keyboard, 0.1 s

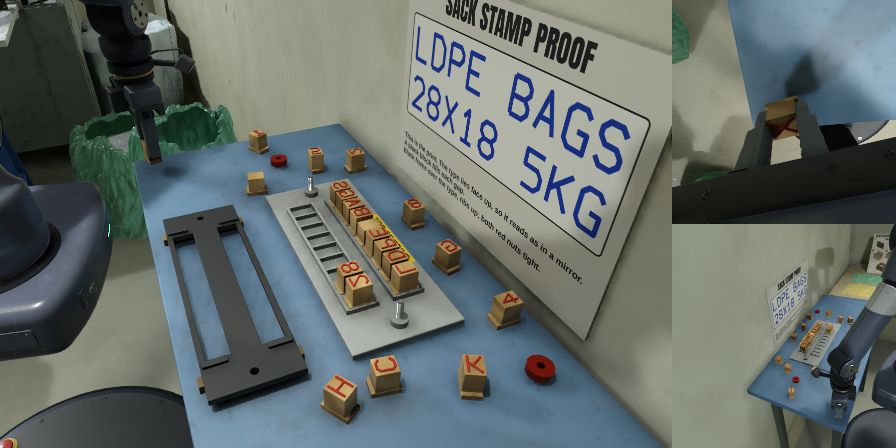R -326 418 811, 0 100 0, 57 0 -82, 25. Camera 460, 0 59 81, 100 1 0

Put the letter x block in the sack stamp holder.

> d2 r11 s3 q1 x11
